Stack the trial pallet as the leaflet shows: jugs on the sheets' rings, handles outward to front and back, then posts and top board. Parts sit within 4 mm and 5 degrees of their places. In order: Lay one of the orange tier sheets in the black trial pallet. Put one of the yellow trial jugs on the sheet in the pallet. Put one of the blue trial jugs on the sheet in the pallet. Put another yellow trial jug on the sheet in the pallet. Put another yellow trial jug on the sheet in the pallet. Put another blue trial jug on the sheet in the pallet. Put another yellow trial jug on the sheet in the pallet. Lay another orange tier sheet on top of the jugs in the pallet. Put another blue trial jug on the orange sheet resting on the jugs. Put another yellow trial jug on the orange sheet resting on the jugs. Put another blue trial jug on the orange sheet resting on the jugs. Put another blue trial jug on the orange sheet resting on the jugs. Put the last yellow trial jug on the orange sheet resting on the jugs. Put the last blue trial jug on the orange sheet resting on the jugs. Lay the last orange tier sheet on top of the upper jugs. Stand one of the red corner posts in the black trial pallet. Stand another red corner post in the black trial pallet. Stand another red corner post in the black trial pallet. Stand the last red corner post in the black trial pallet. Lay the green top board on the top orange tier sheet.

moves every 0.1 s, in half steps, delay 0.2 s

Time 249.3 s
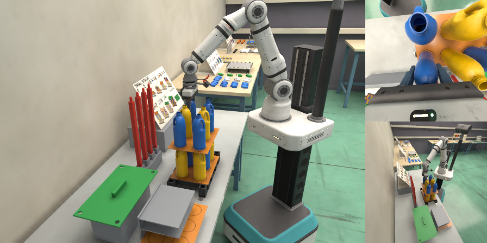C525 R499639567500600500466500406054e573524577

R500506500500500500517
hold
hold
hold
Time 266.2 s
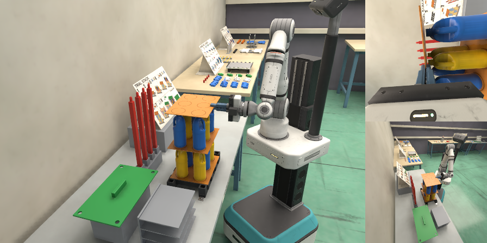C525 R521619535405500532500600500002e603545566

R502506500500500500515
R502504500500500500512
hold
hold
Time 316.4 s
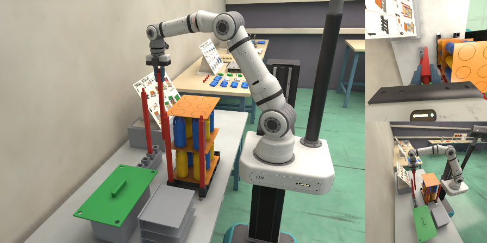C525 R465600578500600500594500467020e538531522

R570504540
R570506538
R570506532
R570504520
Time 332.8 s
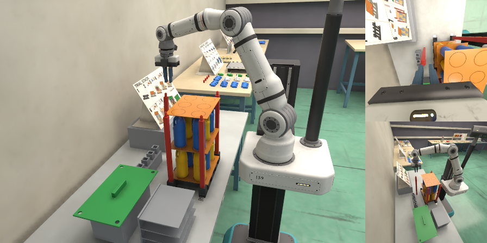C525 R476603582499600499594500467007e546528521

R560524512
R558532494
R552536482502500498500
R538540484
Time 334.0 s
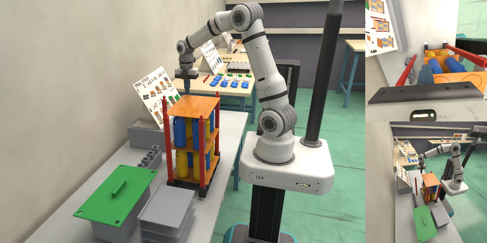C525 R496620584500600500594500467000e553525520

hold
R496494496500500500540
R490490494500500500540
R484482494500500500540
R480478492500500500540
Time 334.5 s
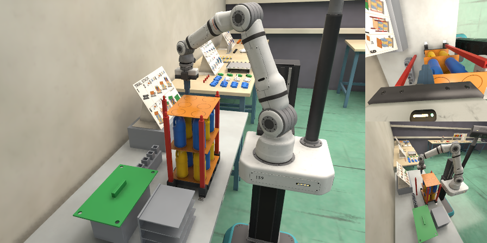C525 R496620583500600500594500467000e553525520

R470478490500500500540
R462482486500500500535
R450490484
R442494484
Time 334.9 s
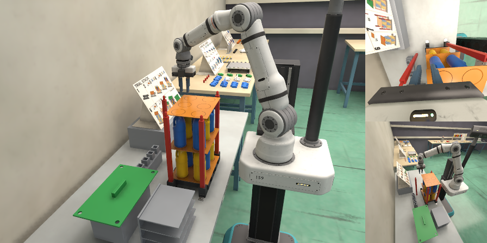C525 R492616582500600500594500467029e552525519

R436496484
R436496482500502500500
R442498482
R448498482
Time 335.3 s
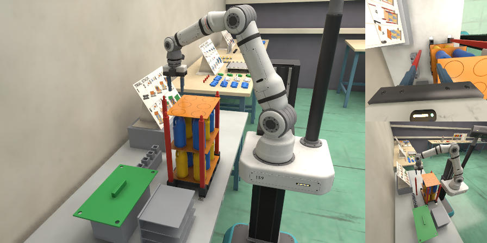C525 R478614578500600500594500467055e544528520

R460504486
R470510490
R480510494
R488506496
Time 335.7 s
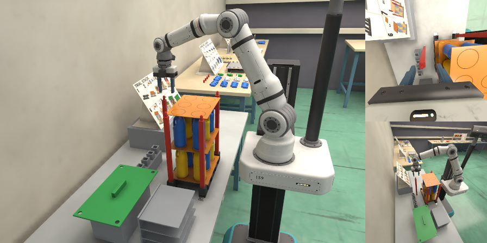C525 R469614575500600500594499466055e540530521

R494502496
hold
hold
hold
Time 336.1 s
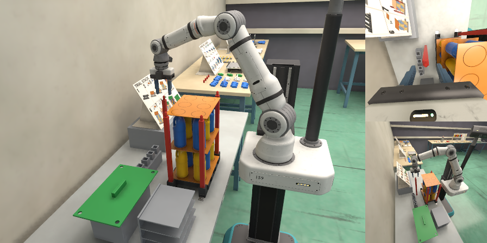C525 R466616574500600500594500466055e538531521

R500504500
R500510500
R500522500
R500530502
R500540500
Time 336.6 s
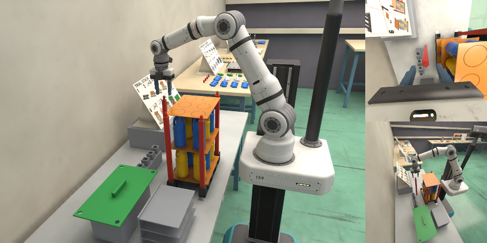C525 R466617574500600500594500466055e538531521

R500546500
R500550498
R500548500
R502544500
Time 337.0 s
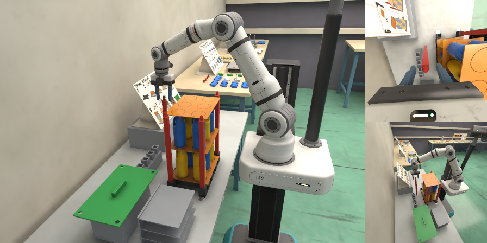C525 R466625574500600500594499466055e536533522

R500536500
R500524500
R500514498
hold
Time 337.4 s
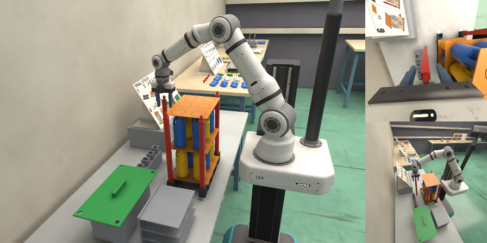C525 R466634574500600500594500466055e534535524

hold
R500500500500500500460
R500500500500500500460
R500500500500500500460
hold
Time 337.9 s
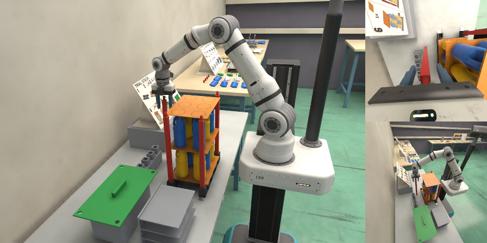C525 R466636574500600500594500466055e533535525

R500500500500500500460
R500500500500500500463
hold
hold
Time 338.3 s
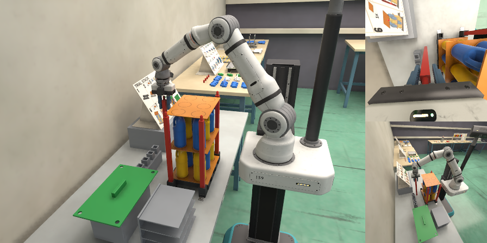C525 R466636574500600500594500466028e533535525

hold
hold
R500494500
R500488500
R500480500
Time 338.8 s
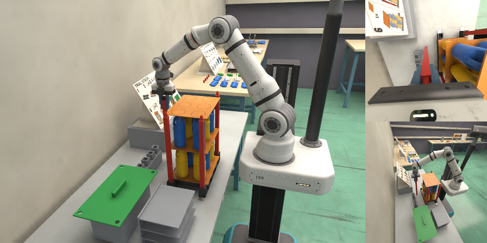C525 R466636574500600500594500466019e533535525

R500476498
R502468500
R506464502
R514464510
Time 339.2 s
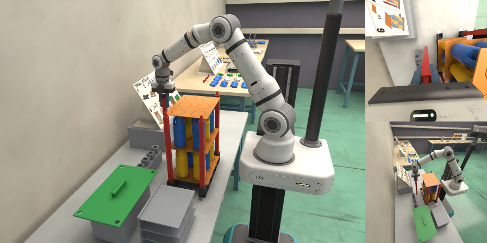C525 R466632574500600500594500466019e535534523

R520468518
R524470524500498502500
R528472528
R532474528
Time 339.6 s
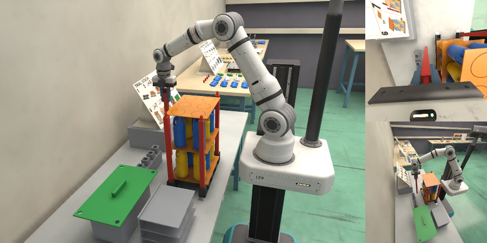C525 R469625577500600500594500466019e538532523

R532476528
R534476526
R536478524
R542482518
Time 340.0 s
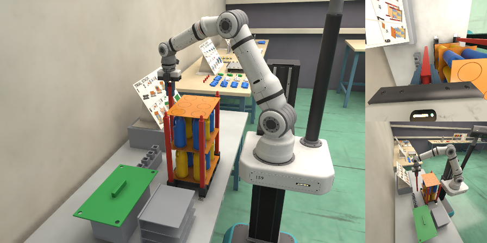C525 R476620582499600500594501467019e543530524

R544486510
R546488504
R546492500
R546496496
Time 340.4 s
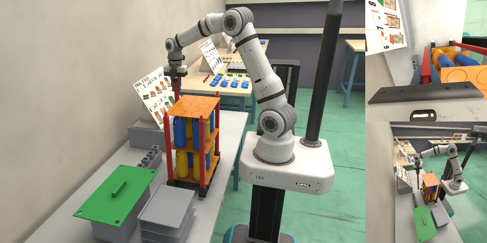C525 R485616586499600500594501467019e548527523

R544500488
R536506486
R526514490
R514520494
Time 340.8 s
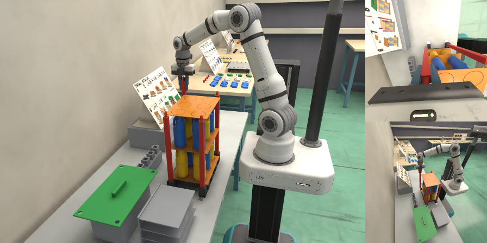C525 R493616585499600500594501467019e552525520

R504520498
R500516498
R500512500
R500506500
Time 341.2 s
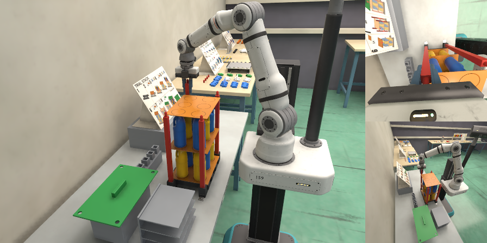C525 R496619583499600500594501467019e554524519

hold
hold
R498502500
R498506500
R498510498
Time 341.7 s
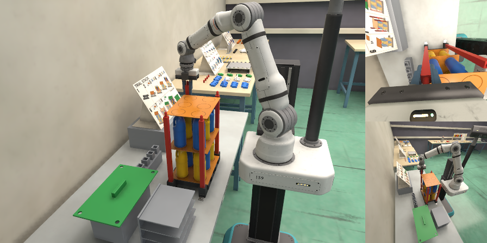C525 R496621583499600500594500467019e553524520

R500512498
R500514498
R500514500
R500512500
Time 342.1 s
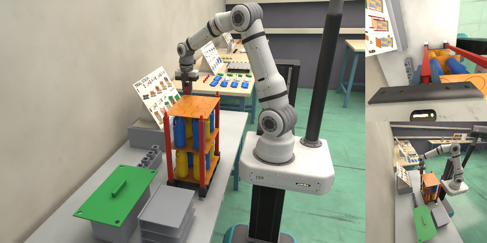C525 R496623583499600500594501467019e553525520

R500508500
hold
R498502500
hold
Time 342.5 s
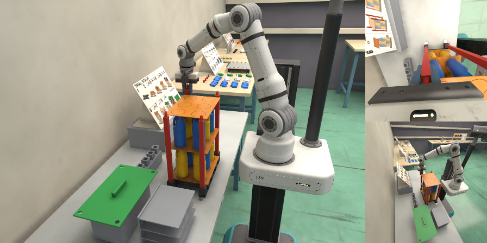C525 R496625583499600500594500467019e552525521

hold
R500502500
R500506500
R500510500
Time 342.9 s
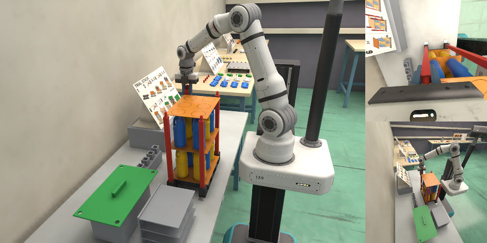C525 R496626583500600500594500467019e552525521

R498514500
R500518498
R500520500
R500518500
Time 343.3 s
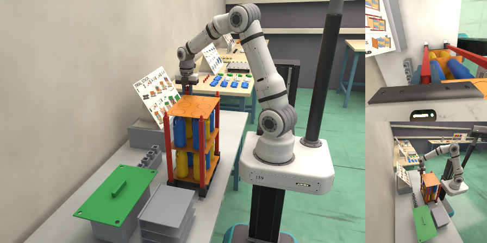C525 R496628583500600500594500467019e551526522

R498514500
R498510498
R500508498
hold
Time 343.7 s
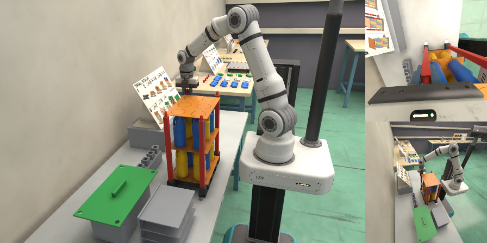C525 R496631583500600500594500467019e550527523

hold
hold
R498504500
R500502500500500500529
hold
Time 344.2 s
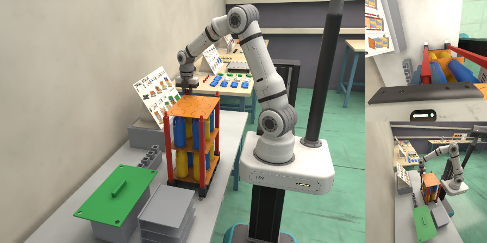C525 R496631583500600500594500467019e550527523

R500502500
hold
hold
hold
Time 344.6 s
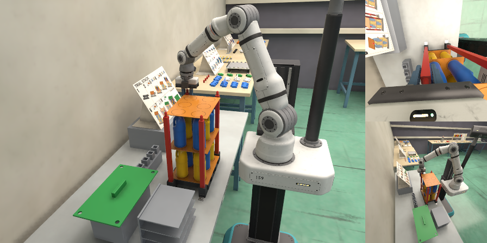C525 R496632583500600500594500467035e550527523

hold
hold
hold
hold
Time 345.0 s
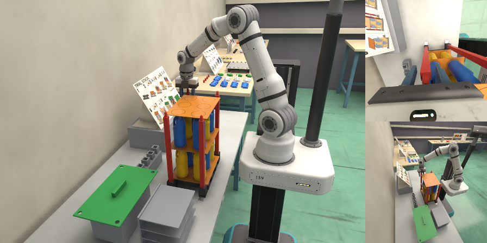C525 R496632583500600500594500467048e550527523

hold
hold
hold
hold
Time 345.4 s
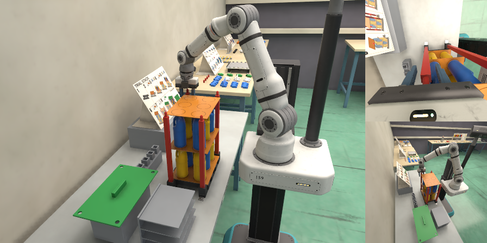C525 R496632583500600500594500467048e550527523

R500492500
R502482502
R500466502
R500456500
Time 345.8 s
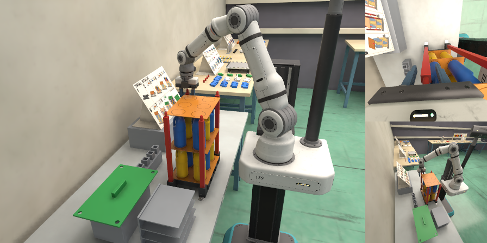C525 R496631583500600500594500467048e550527523

R500440498
R500430498
R496420492
R488420482
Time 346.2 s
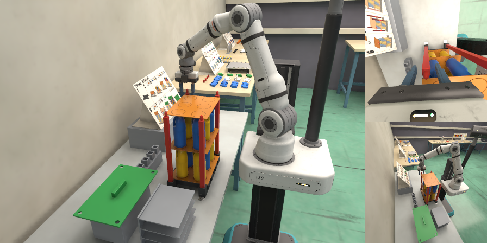C525 R496620583500600500594500467048e554524519

R466444458
R446474434
R430492420
R426494418
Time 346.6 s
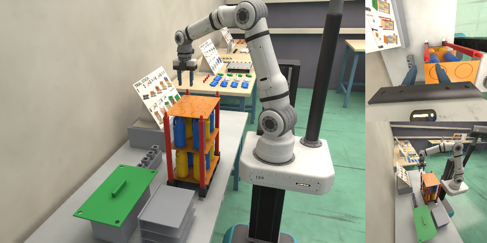C525 R493607579499600500594500467048e556522515

R428492418
R430492418
R432494416
R432498416
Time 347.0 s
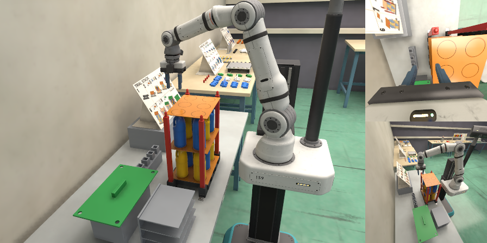C525 R477605560500600500594500467048e550522509

R436510414
R440522412
R446528410
R450530410
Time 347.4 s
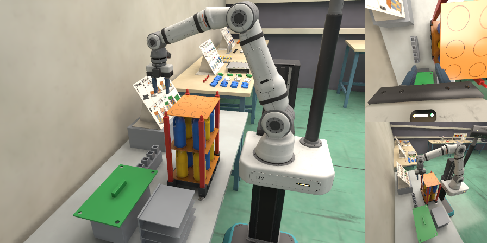C525 R465606545500600500594500467048e546523506

R450530410
R448530410
R448528410
R452528410
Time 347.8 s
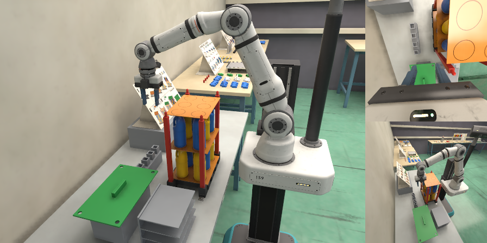C525 R454612526500600500594500467048e539525501

R450528412
R448532412
R452542416
R458554422
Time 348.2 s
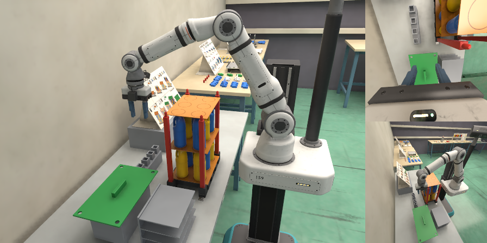C525 R443618508500600500594500467048e531529496

R462564428
R464572430
R468572428
R470572426
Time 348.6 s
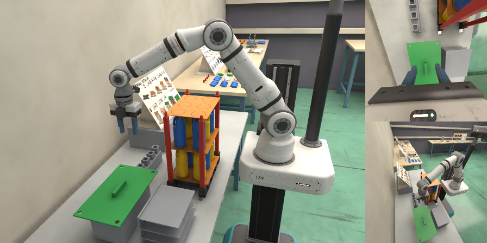C525 R434628491500600500594500467048e521535490

R470570428
R468570432
R476568448
R484562464
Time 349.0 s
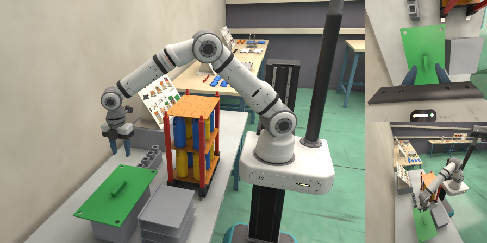C525 R427645474500600500594500467048e509546481

R492554482
R494546492
R498534496
R498522496
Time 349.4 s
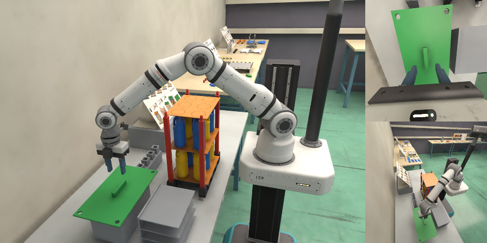C525 R424658468500600500594500467048e503553478

R500510498
hold
hold
hold
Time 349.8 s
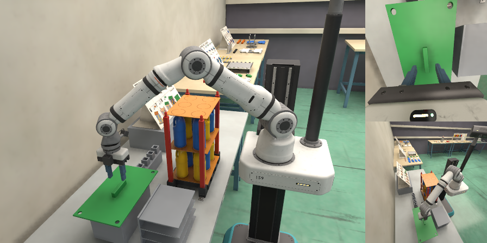C525 R423662467500600500594500467048e502555478

R500506500500500500486
R500512500
R500522500
R500530500
